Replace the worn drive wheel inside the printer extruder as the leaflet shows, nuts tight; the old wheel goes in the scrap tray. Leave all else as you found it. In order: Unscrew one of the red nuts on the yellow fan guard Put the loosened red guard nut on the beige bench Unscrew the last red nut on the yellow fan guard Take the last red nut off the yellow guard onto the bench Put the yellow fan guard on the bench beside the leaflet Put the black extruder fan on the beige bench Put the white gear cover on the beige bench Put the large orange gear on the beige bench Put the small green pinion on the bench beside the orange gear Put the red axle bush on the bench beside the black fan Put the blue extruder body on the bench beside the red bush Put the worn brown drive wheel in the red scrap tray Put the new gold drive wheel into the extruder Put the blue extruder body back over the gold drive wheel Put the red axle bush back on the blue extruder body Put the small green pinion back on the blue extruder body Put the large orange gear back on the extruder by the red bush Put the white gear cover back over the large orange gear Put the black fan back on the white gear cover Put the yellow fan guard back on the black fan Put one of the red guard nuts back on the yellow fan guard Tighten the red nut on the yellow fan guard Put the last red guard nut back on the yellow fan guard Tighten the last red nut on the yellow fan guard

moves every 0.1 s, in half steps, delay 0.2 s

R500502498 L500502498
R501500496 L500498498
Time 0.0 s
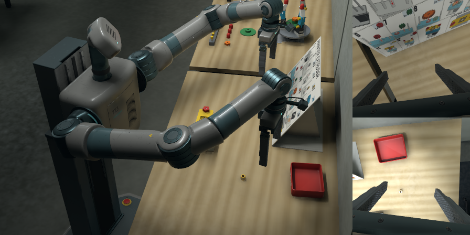C539 R562773551500600500456500410128e489736514 L579785694500600500456500410128e525754745

R501490496e506484515 L501488496e493492507
R501478496e506472515 L501476496e493478507
R500462498e506458515 L501460496e493464507
R500450498e507446517 L500450498e495456505
R500438498e507436519 L500438498e495448503
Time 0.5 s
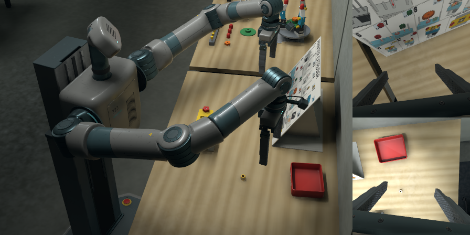C539 R562772551500600500456500410128e489734514 L579783694500600500456500410128e525752745

R501442496e507438517 L501440496e495448505
R501444496e505438517 L501440496e495446505
R501452496e506444515 L501448496e493452507
R501450496e505444517 L503450496e493454507
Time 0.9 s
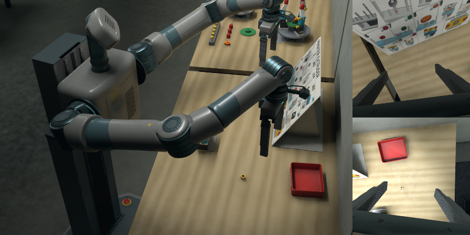C539 R562762551500600500456500410128e489724514 L579774694500600500456500410128e526744745

R500458498e508450515 L501456496e493458509
R500456498e508450515 L501454496e493456509
R500454498e508448515 L501452496e493454509
R501450496e508444515 L501448496e493452507
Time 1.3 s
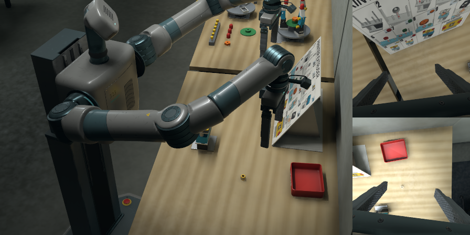C539 R561753551500600500456500410128e489716515 L579765694500600500456500410128e526735745

R501450496e508442515 L501448496e493452509
R501448496e508442515 L501446496e493450509
R501446496e507440517 L500444498e493448509
R501448496e507442517 L500446498e493450509
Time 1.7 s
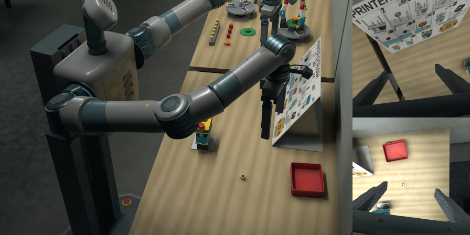C539 R561744551500600500456500410128e489707514 L579756694500600500456500410128e526726745

R500450498e507444517 L501450496e493452509
R502454498e508446515 L501452496e493452509
R502460498e508448513 L503458496e490452511
R503470496e508458511 L503468496e490462513
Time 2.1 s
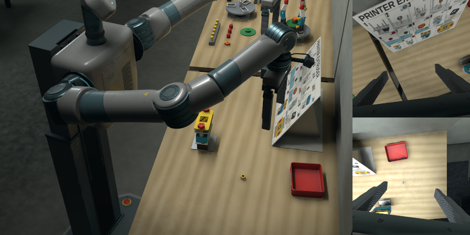C539 R561736551500600500456500410128e489698514 L579748694500600500456500410128e526717745

R501484496e506474513
L501494496
hold
hold
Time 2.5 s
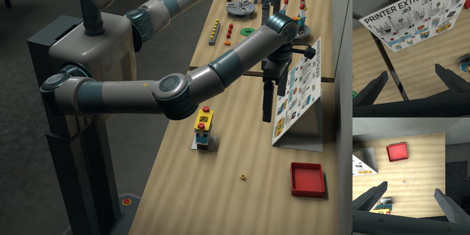C539 R561728551500600500456500410128e489691514 L579740694500600500456500410128e526709745

hold
hold
B497500501
B487499503
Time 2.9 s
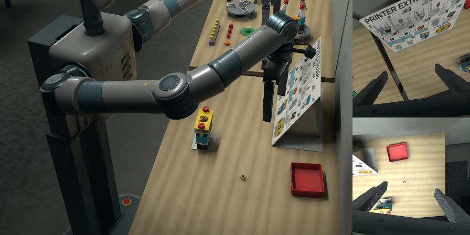C539 R562728551500600500456500410128e489691514 L579740694500600500456500410128e526710745

B472498507
B457497510
B447497510
B443498509
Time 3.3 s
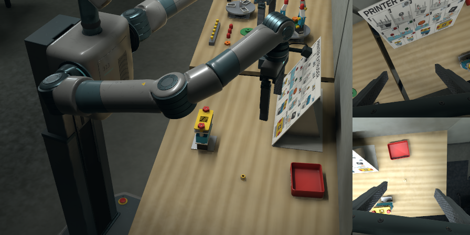C539 R559729554499600500457500410128e485691516 L575741697499600500457500410128e519710748

B448499509
B460498510
B477497508
hold
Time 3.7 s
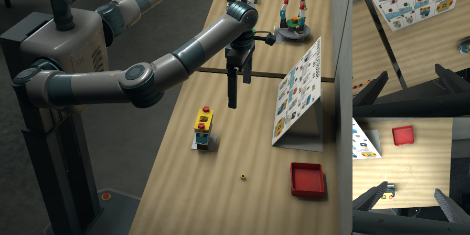C539 R535727569501600500460500408128e468690527 L546739712501600500460500408128e495710760

hold
hold
hold
hold
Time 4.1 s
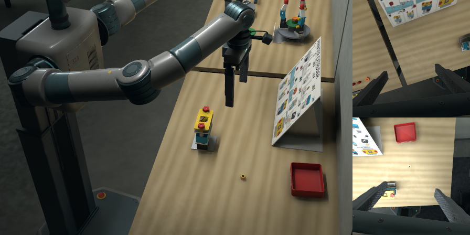C539 R536729570500600500461500408128e464691531 L545741714500600500461500408128e489710762

hold
hold
hold
hold
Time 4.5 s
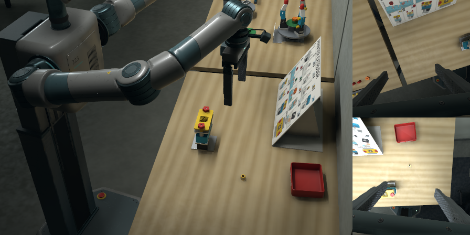C539 R534728571501600500461500408128e464690530 L543740715501600500461500408128e488710763

hold
hold
hold
R490504492e496488501 L497502487500504500500
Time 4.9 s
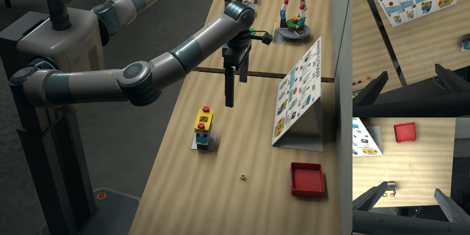C539 R535729571500600500461500408128e464691530 L544740714500600500461500408128e488710763

R477506485e485478485 L494504470500510500500
R449510471e463462453 L484508441502520500500
R423510459e440452428 L475508417502530500500
R393514445e426460407 L465510394500540500500
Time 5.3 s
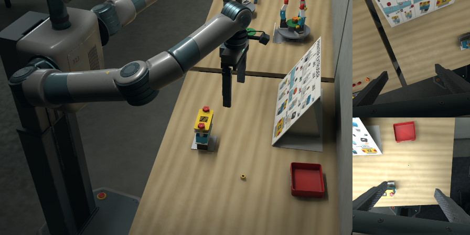C539 R532729570500600499461500408128e463689528 L543741712500600500458500409128e488710763

R372516436e418478397 L460512381500546500500
R363518434e412496393 L459514377500548500500
R361518432e411504399 L459516375500548502500e533482460
R361516432e407506407 L459516375500548502500e534478456
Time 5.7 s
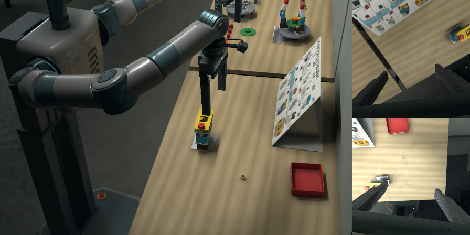C539 R517730563501600499461500408128e450683511 L538742698501600500441501419128e493709758

R359516431e404508414 L459516375500548502500e537478451
R357516433e399510419 L457514374498548502500
R357518431e393514424 L457514374498548502500
R359518431e390514432 L460514373498548500500
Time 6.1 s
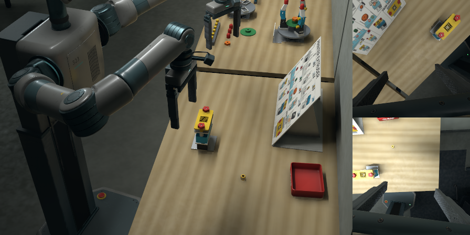C539 R490733551501600499461500408128e432685493 L530745674500600501419501442128e501705748

R359518431 L460516373500548500500
R359516431 L460516373500548500500
R361516432 L459516375500548502500
R374516436 L459516375500548502500
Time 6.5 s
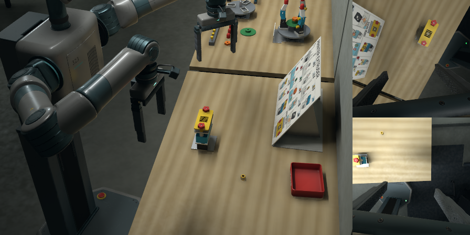C539 R469736541501600500461500408128e411689479 L523746656501600500407501464128e510702733

R391514446e394518469 L459518375500548502500
R419512458 L461526377498548500500
R445508472 L463540384498546500500e525512411
R473506484 L468560401498538500500e520526426
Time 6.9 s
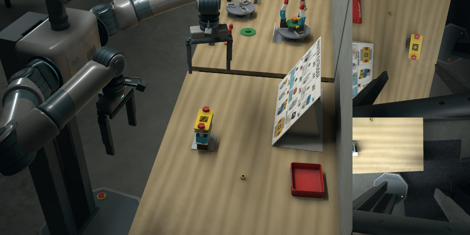C539 R445738530501600500461500408128e389695470 L515749632500600501400500496128e518702714

L476578421500530500500e515534440
L483594445500520500500
R501502496 L489602465500514500500
L494604480
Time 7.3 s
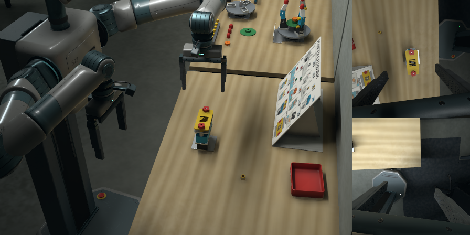C539 R439739528500600500461500408128e381696469 L510759616500600501402500518128e522705697

L498598489
R501502496 L501580494
L501558496
L500532498
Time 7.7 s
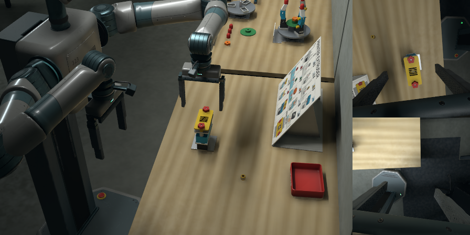C539 R439739528500600500461500408128e381696469 L508774613500600501402500522128e524715693

hold
L500506498
hold
hold
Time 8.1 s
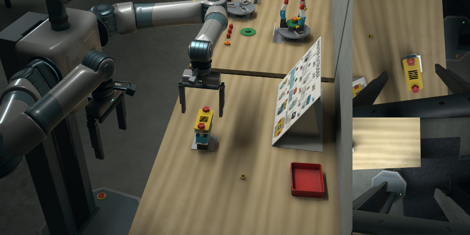C539 R439739528500600500461500408128e381696469 L508782613500600500402500522128e524720694

hold
hold
R503504495 L503504495
R504506493
L503504495
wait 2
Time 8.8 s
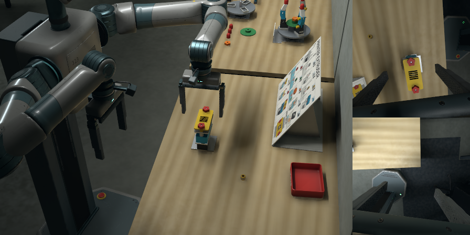C539 R439739527500600500461500408128e381696469 L509782613500600500402500522128e524720694

L501510494500510502460
L500518492500522502460
L498534489500542502460
L497546487500558500460
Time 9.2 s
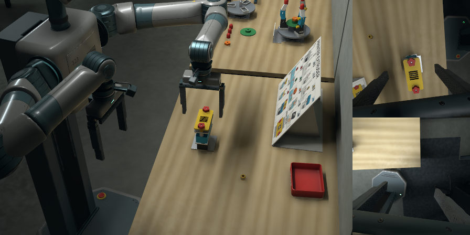C539 R440739527500600500461500408128e381697469 L509782613500600500403500523110e524720693

L497554485500568500460e499528504
L496554483500570500487e500524502
L499546485498560498500
L498536489500544500500
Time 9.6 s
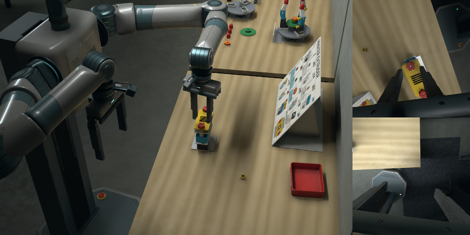C539 R440739527500600500461500408128e381696469 L508789611499600500414499551046e524724692

L499520494500526500500
L501510494500512500472
L501504496
hold
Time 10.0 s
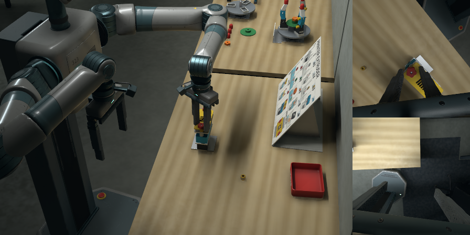C539 R440739527500600500461500408128e381696469 L508795610500600500432500574042e524727690

hold
L501504496500492500500
L501504496498452500500
L501502494498406500500
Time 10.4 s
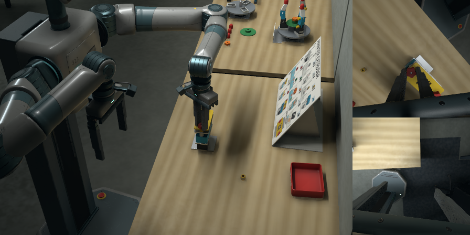C539 R440739527500600500461500408128e381696469 L507795610500600500433500575025e524727690

L501502494500372500500
L501502494500360500500e499504514
L501502494500356500500
L503502495500354500500
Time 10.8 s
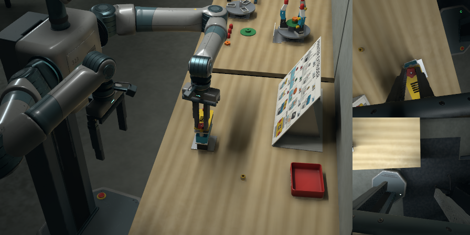C539 R440739527500600500461500408128e381696469 L507795610500600500405500531025e524728690

L503502495500354500500
L503502495500354500500
L503502495500354500500
L503502495500354500500e499506516
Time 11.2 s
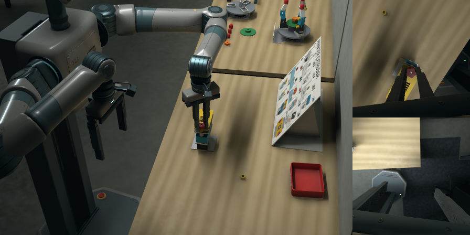C539 R439739527500600500461500408128e381697469 L507795610500600500414500450025e524730691

L503502495500356500500
L503502495500356500500
L503502495500354500500
L503502497500354500500e498506510
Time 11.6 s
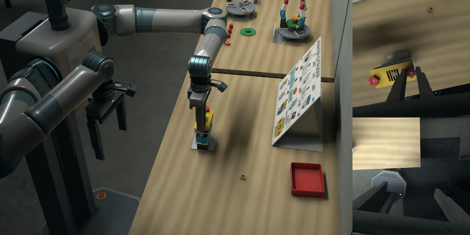C539 R439739527500600500461500408128e381696469 L507795610500600500480500402025e523731691

L503502497500354502500
L503502497500362502500
L503502497500402502500
L503502497500448500500
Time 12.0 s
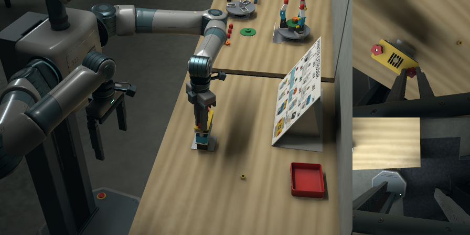C539 R439739527500600500461500408128e381697469 L507795610500600500561500420025e523733691

hold
hold
hold
hold
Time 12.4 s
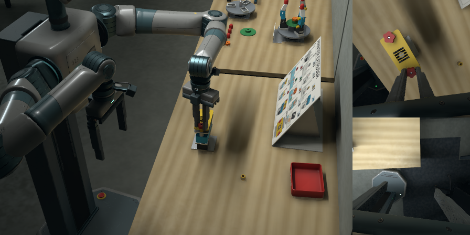C539 R439739527500600500461500408128e381696469 L507795609500600499583500444025e523734691

L503502497500500500515
L503502497500500500514
hold
hold
L500502498500524500500
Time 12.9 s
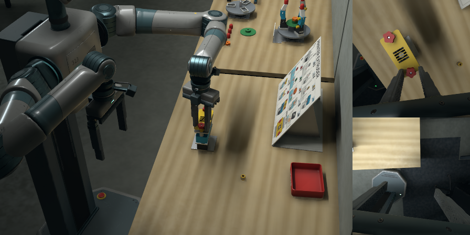C539 R440739527500600500461500408128e381696469 L507795609500600499583500444040e523734691

L500502498500568500500
L500502498500608500500
L503502497500632500500e500488510
L503502497500638500500
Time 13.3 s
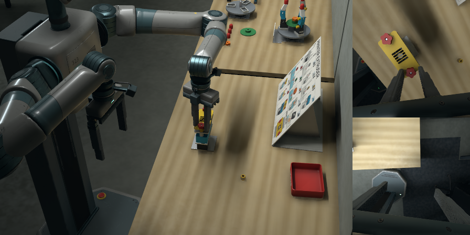C539 R440739527500600500461500408128e381696469 L507795609500600499575499434039e523734691

L503502497500640500500
L500504498500640500500
L500502498500640498500e500488510
L500502498500640498500
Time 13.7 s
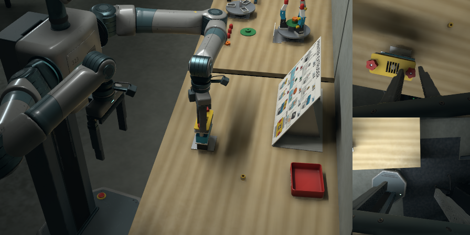C539 R440739527500600500461500408128e381696469 L508795609500600499506499400039e523732691

L501502496500640498500
L501504496500640500500
L501502496500642500500e500490510
L502502498500642500500
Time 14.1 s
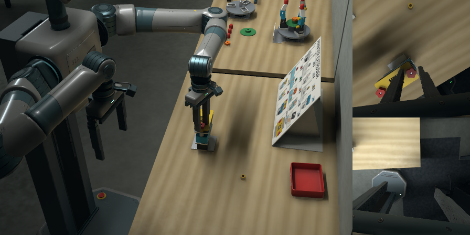C539 R440739527500600500461500408128e381696469 L507795609500600499430500428039e524731691

L502502498500640498500
L502502498500640498500e500486510
L501502496500640500500
L501502496500640500500
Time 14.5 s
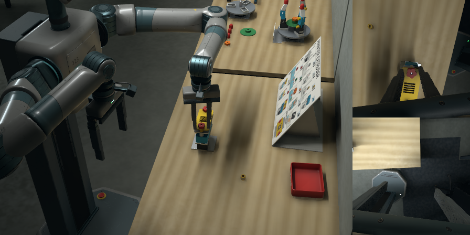C539 R440739527500600500461500408128e381697469 L508795609500600499400500504039e524729691

L501502496500640500500
L500502498500640500500
L500502498500640500500e499490512
L500502498500640500500
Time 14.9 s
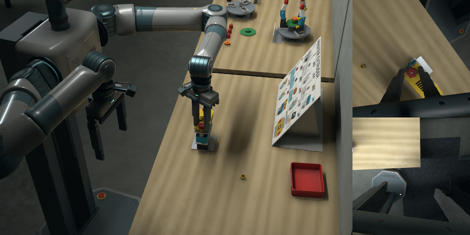C539 R440739527500600500461500408128e381697469 L507795609500600500435500576039e524728691

L501502496498640500500
L501502496498640500500
L502502498500640500500
L502502498500640500500e499490512
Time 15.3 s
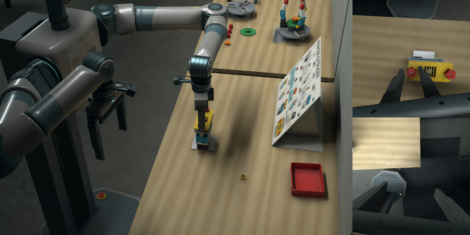C539 R440739527500600500461500408128e381696469 L507795609500600500512500599039e524726690

L502502498500642500500
L501502496500642500500
L501502496498628500500
L501502496500584500500
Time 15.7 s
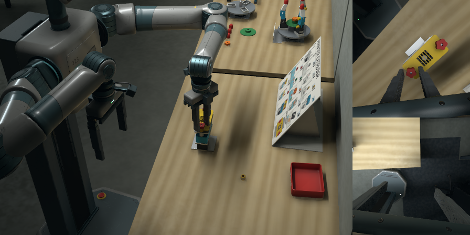C539 R440739527500600500461500408128e381697469 L507795610500600500581500558039e524725691

L503502497500542500500
hold
hold
L500502498
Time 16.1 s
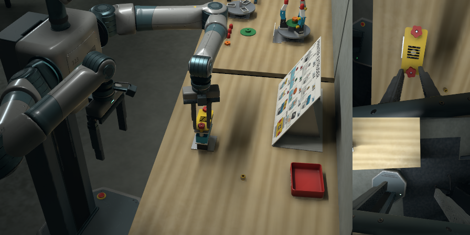C539 R440739527500600500461500408128e381697469 L507795609500600500600500504039e524725690

L500502498500498500475
hold
hold
L501502496500500500500
hold
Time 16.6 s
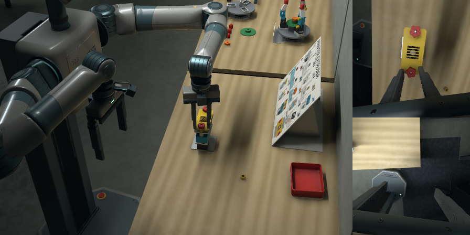C539 R440739527500600500461500408128e381697469 L507795609500600500600500504039e524725691

hold
hold
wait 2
L503502497500468500500
L502502498500422500500e498496510
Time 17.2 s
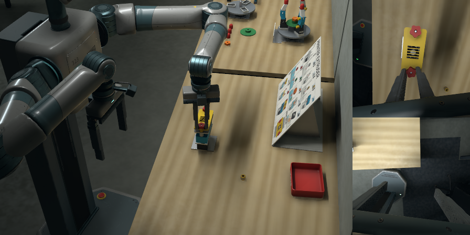C539 R440739527500600500461500408128e381697469 L507795609500600500600500504025e524725691

L502502498500382500500
L502502498500364500500
L500502498500360500500
L500502498502358500500
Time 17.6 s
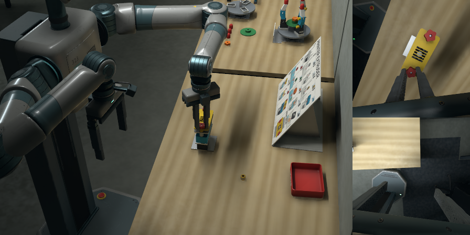C539 R439739527500600500461500408128e381696469 L507795609500600499588500547025e524725691

L501502496502358500500e500502510
L501504496500358500500
L501504496500358500500
L501504496500358500500
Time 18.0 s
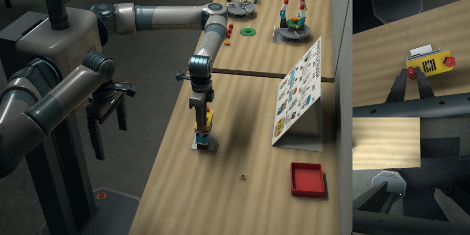C539 R440739527500600500461500408128e381696469 L508795610500600499534500594025e524726691

L501504496500358500500
L501504496500358502500e498504510
L501504496500358502500
L501504496500358502500
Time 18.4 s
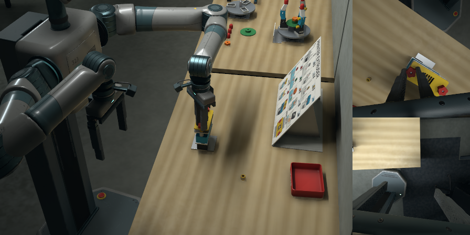C539 R440739527500600500461500408128e381696469 L507795610500600500444501583025e524728691

L501504496500358502500
L501504496500358502500
L501504494500358502500e499504514
L501504494500358502500
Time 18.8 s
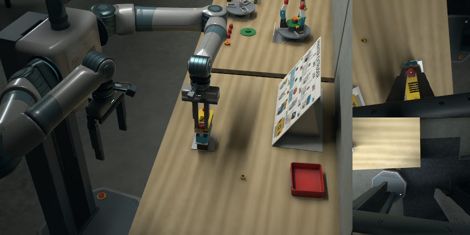C539 R439739527500600500461500408128e381696469 L507795610500600500403500524025e524728691

L501504494500358502500
L501504496500358502500
L501504496500358500500
L503504497498358500500
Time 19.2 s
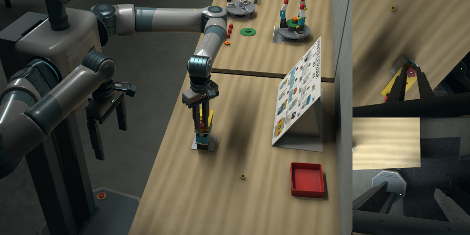C539 R439739527500600500461500408128e381696469 L507795610500600500423500436025e524729690

L503504497498358500500
L503504497498358500500e498506518
L503504497498358500500
L503504497498358500500
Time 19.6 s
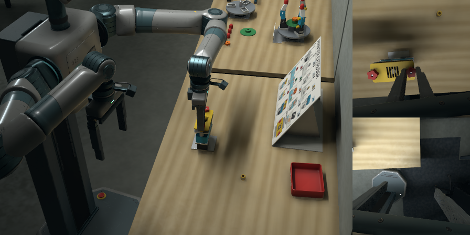C539 R439739527500600500461500408128e381696469 L507795610500600500496500400025e523732690

L502504498498358500500
L502504498498380500500
L500504498498422500500
hold
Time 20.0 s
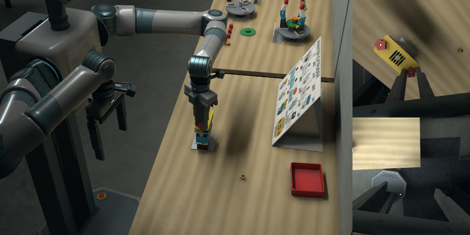C539 R440739527500600500461500408128e381696469 L507795609500600500572500430025e523733690

hold
hold
hold
L500504498500502500515
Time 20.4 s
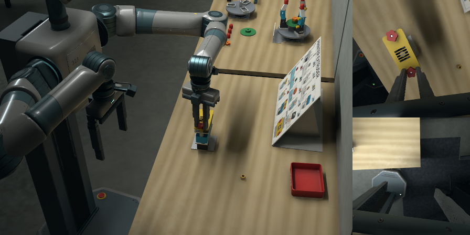C539 R440739527500600500461500408128e381696469 L507795609500600500586500450025e523734690

L500504498500502500514
hold
hold
L503502497500522500500
L503502497500564500500
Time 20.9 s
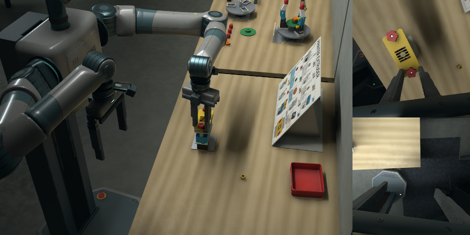C539 R440739527500600500461500408128e381696469 L507795610500600500586500449039e523734691

L502502498500606500500e501486516
L500502498500630500500
L500502498500638500500
L501502496500640500500
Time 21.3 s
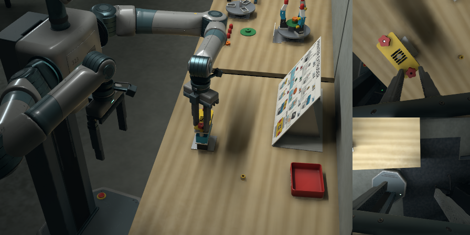C539 R440739527500600500461500408128e381696469 L507795610500600500567500426039e523734691

L501502496500640500500
L501502496500640498500e501486515
L500502498500640498500
L502502498500642498500
